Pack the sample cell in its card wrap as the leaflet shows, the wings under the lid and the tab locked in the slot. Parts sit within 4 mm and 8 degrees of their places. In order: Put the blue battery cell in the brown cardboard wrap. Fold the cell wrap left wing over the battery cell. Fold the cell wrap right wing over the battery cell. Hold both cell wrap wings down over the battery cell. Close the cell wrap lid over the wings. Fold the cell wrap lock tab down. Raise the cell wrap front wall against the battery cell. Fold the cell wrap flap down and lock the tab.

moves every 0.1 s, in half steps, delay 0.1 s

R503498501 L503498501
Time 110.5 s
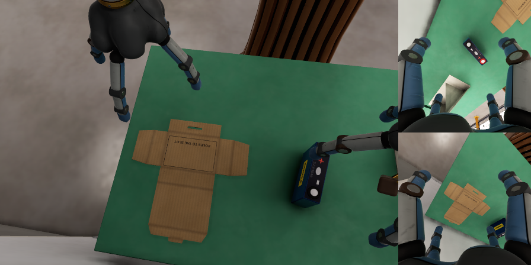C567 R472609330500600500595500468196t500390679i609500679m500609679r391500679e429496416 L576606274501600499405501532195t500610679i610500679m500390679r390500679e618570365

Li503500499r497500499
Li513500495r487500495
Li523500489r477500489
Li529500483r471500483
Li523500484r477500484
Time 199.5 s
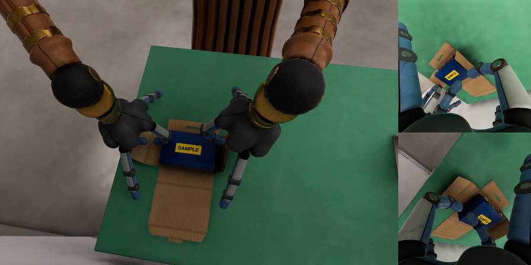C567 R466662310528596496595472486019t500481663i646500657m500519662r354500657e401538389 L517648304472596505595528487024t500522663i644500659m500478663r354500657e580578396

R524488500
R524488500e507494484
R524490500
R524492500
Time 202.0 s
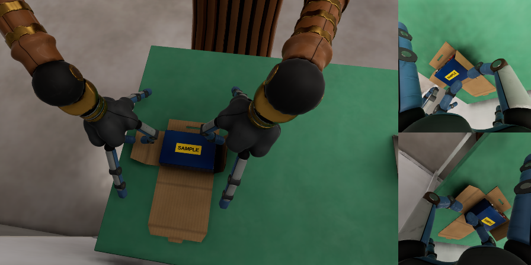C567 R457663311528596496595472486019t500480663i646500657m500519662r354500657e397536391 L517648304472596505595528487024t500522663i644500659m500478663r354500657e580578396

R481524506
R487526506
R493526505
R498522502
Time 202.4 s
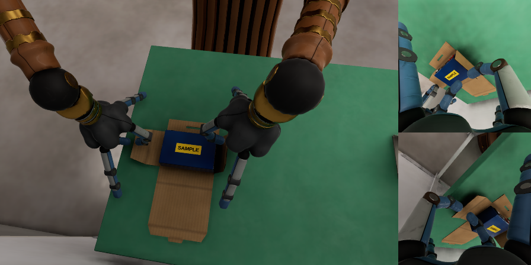C567 R452669312528596496595471486019t500480663i646500657m500519662r354500657e399539393 L517648304472596505595528487024t500522663i644500659m500478663r354500657e580578396

R508518501
R514512499
R516504499
R516498499e509498484
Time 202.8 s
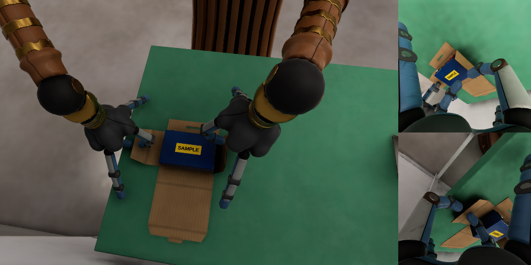C567 R454672311528596496595471486019t500480663i646500657m500519662r354500657e402542392 L517648304472596505595528487024t500522663i644500659m500478663r354500657e580578396

R518496499
R518496499
R516494501
R514490499
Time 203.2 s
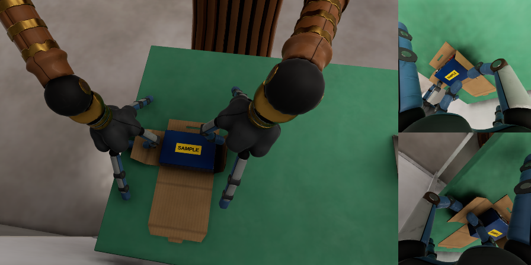C567 R457672311528596496595472486019t500480663i646500657m500519662r354500657e403541391 L517648304472596505595528487024t500522663i644500659m500478663r354500657e580578396

R512486500
R511484502
R511482502
R514482499
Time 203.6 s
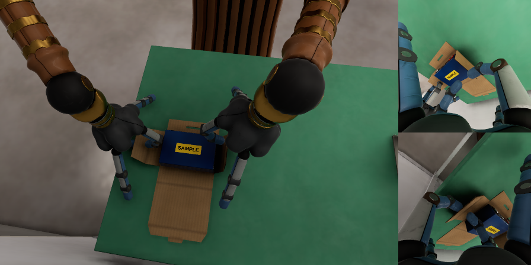C567 R459670310528596496595472486020t500480663i646500657m500519662r354500657e402540390 L517648304472596505595528487024t500522663i644500659m500478663r354500657e580578396

R516480499
R518478499t500500499
R518478499
R520480500
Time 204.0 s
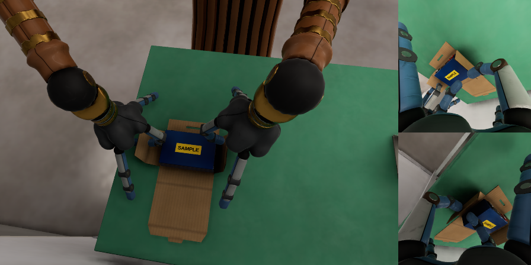C567 R462666310528596496595472486020t500480663i646500657m500519662r354500657e401539390 L517648304472596505595528487024t500522663i644500659m500478663r354500657e580578396

R524482500
R524484498
R516488499t500501500
Rt500501500e504494489
